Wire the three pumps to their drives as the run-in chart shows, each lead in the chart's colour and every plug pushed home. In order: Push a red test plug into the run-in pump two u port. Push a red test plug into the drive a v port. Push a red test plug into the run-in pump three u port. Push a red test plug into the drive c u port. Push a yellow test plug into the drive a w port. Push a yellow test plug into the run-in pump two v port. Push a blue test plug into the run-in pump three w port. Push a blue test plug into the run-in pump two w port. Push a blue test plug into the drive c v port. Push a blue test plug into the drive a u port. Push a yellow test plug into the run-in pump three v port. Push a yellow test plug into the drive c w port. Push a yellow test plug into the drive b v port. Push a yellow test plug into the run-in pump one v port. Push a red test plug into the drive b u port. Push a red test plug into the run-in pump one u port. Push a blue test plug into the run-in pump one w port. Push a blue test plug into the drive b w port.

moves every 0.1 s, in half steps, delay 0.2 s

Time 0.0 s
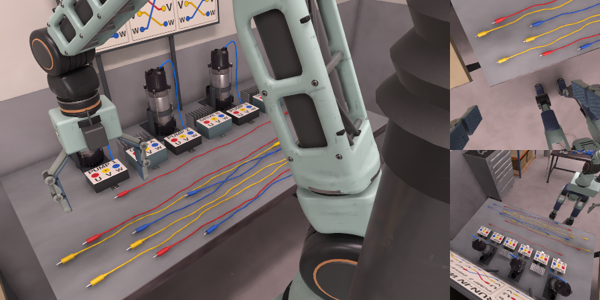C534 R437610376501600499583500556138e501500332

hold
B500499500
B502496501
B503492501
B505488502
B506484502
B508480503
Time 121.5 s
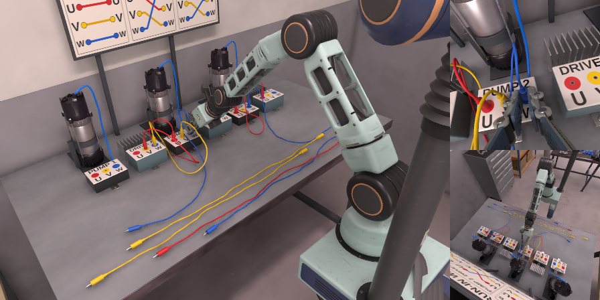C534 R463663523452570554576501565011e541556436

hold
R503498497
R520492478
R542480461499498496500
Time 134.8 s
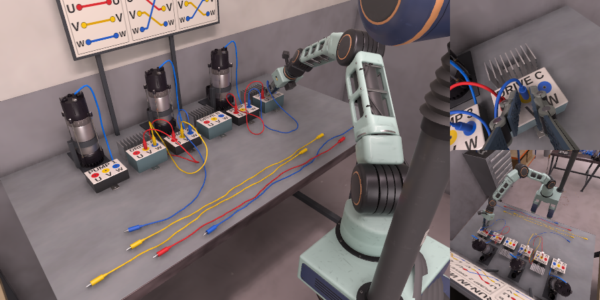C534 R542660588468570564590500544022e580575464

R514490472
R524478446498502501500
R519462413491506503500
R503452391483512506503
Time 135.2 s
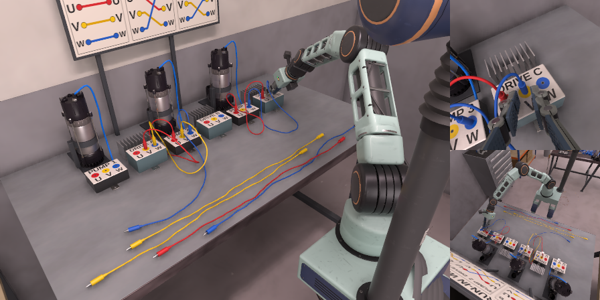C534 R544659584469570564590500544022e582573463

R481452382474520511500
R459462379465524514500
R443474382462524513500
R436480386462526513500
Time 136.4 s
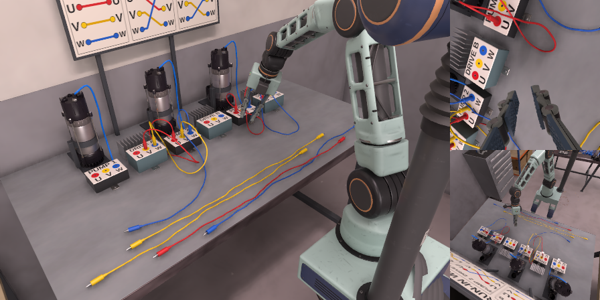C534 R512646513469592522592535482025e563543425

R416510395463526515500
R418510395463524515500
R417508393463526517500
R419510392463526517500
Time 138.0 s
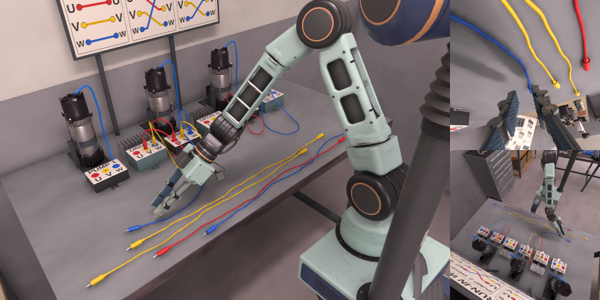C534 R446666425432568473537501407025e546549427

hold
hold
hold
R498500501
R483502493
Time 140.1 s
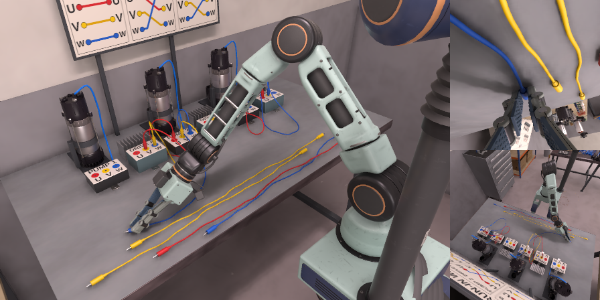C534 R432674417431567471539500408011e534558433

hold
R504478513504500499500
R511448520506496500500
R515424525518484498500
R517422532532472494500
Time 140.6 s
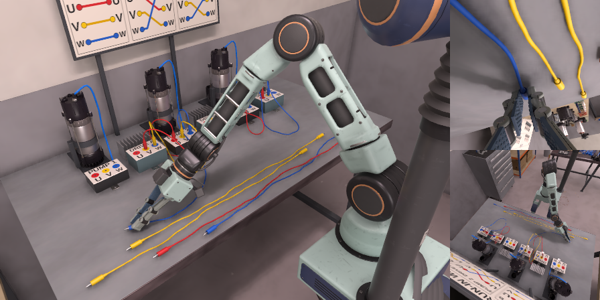C534 R432671419432567472539501408011e535557433

R518428540537468492500
R520440546540466493500
R520452552540466493500
R521462556540468493500
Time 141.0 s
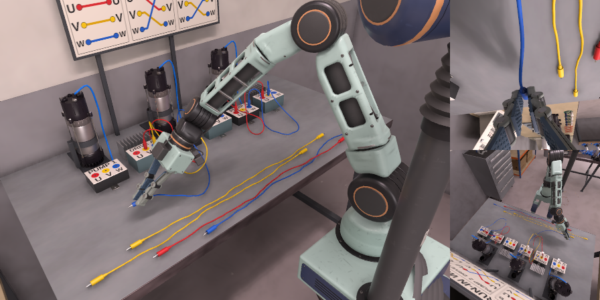C534 R436655427439576476556519420011e541547420

R518468559542466492500
R517472562542466492500
R512474561539466491500
R508476561537468492500
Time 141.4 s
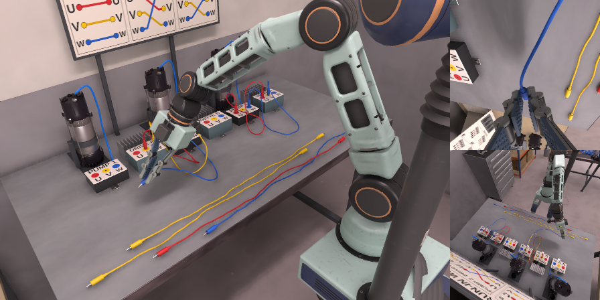C534 R440647439449585486576537446011e544544413

R500478561540468493500
R495480561540466493500
R491482560540466493500
R484482560540466493500
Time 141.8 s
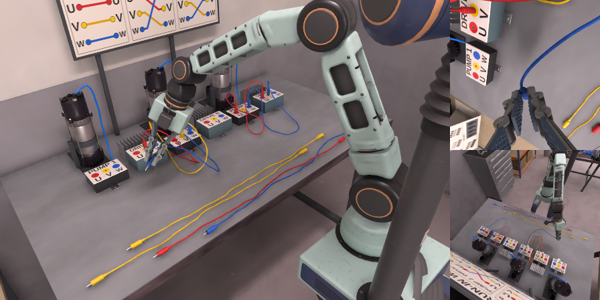C534 R441642452455589499587543478011e543544412

R477484558540468495500
R474488555540468495500
R471490552540468493500
R467490551540468493500
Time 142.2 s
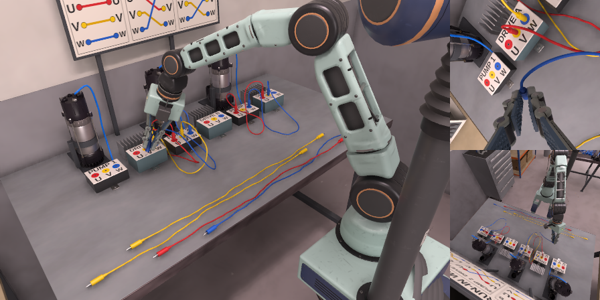C534 R438639465458590515591540514011e539546413

R464494550540468495500
R463496548540466495500
R463502546540466493500
R462512544540468493500
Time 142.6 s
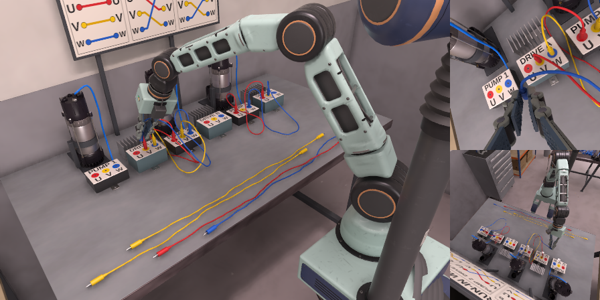C534 R430637476457585530585527546011e534549414

R463534542540468495500
R467556539537470496500
R479570524522482497500
R491566511508492499500
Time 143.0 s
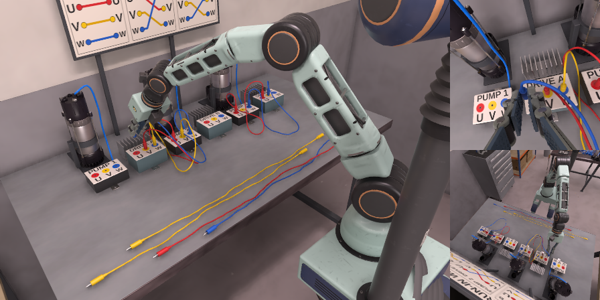C534 R422642486452577542571505571011e528553416

R499540503503498501500
hold
hold
hold
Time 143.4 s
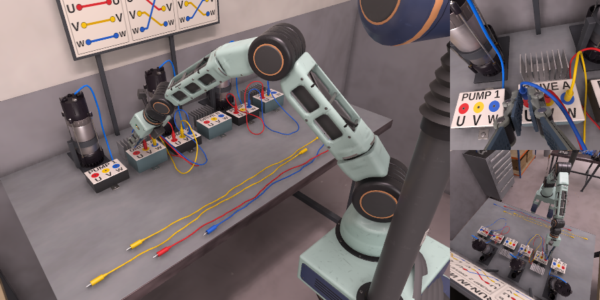C534 R420653489450574545566499575011e521558417

hold
R501502497502500499500
R503506497505500496500
R501510497505500496500
R502512499
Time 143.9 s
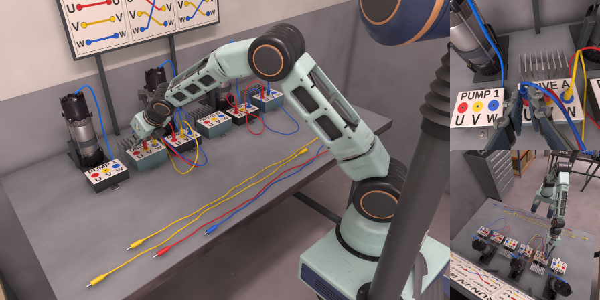C534 R421653488450574545566499575011e521558416

R503512501
R500510500
R500510500
R500510500
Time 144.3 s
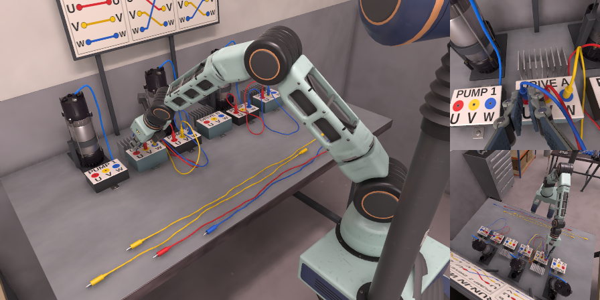C534 R421656488451574547566496575011e519559414

R501514497
R501518497
R503518497
R503520497
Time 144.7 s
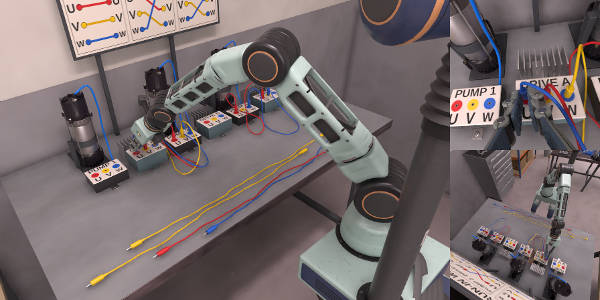C534 R421657488451573547566496575011e518560414

R503520497
R503524497
R503528497
R505534496
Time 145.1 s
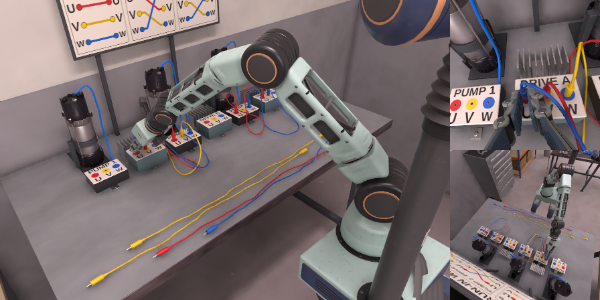C534 R421658488450572548566496575011e517560413

R505538496
R505542496
R505546496
R506550494
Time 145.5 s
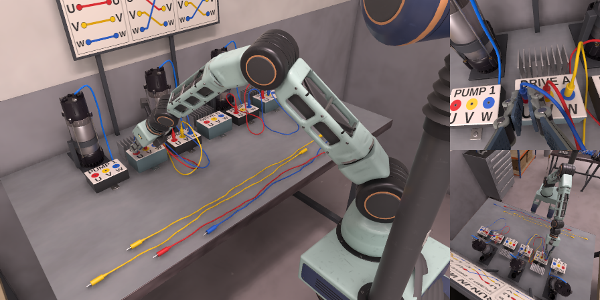C534 R421658488449571548566497575011e516560412

R506554494
R508556493
R496500501500500500500
hold
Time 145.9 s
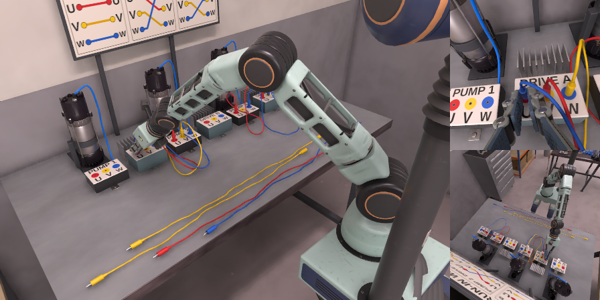C534 R421660488448570549566497575011e515561411

hold
hold
hold
hold
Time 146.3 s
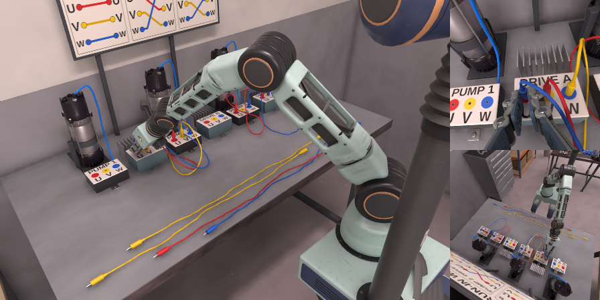C534 R421660488449571548566497575011e516561411

R498500501
R498502501
R498504501
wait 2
R500500500
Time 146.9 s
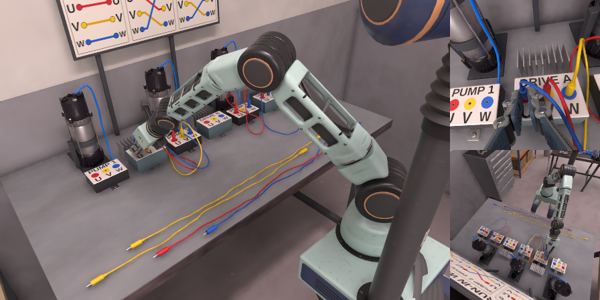C534 R421660488448571549566497575011e515561411

hold
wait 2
R500500500500500500511
hold
hold
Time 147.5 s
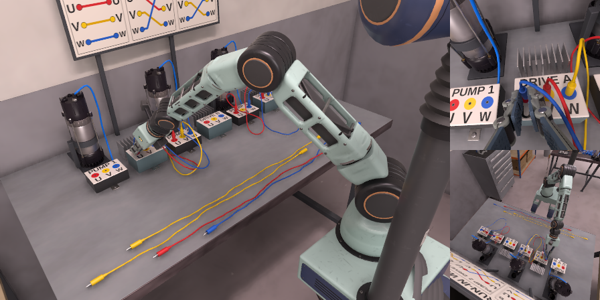C534 R421660488448571549566497575011e515561411

hold
R506496494
R524486477
R540470457494504500500
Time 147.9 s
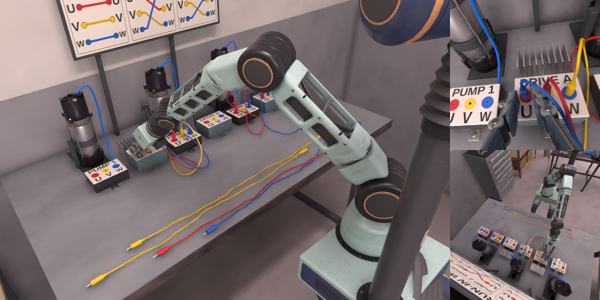C534 R421660488448571549566497575022e515561411

R549458437481514500500
R545456432468522500503
R528464438460528501500
R516474446456532500500
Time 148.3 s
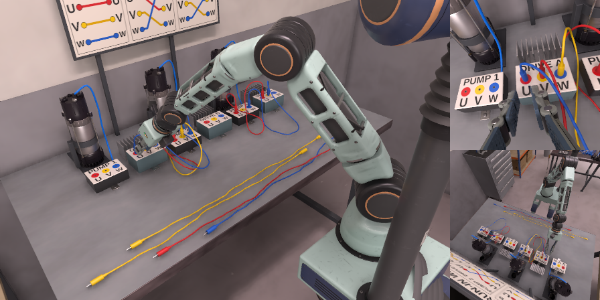C534 R429653478451574546571504570022e523553406

R508480449454532501500
R509484446454532501503
R510490448454530503503
R507496447454530503503
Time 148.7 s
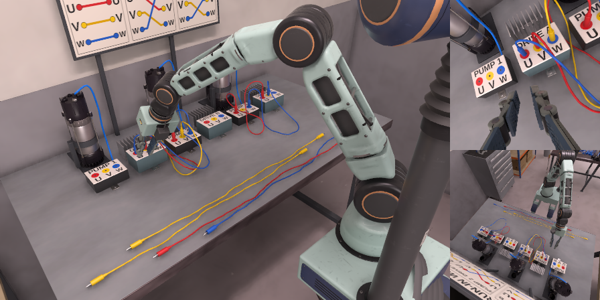C534 R433647466459586531585523548022e531548407

R511500450454532501500
R510504448454532501500
R510510448454530501500
R511514450456530502500
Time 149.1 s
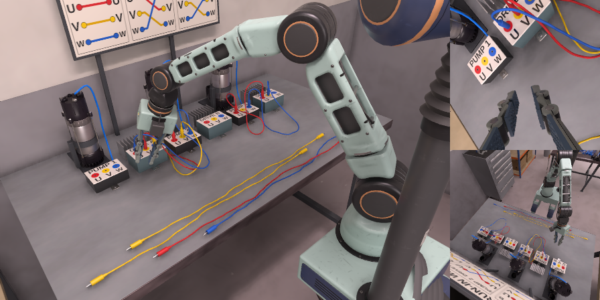C534 R435646455463592510592535516025e533548410

R511516452456532502500
R513518451454532503500
R512522454456530502500
R514524453456530500500
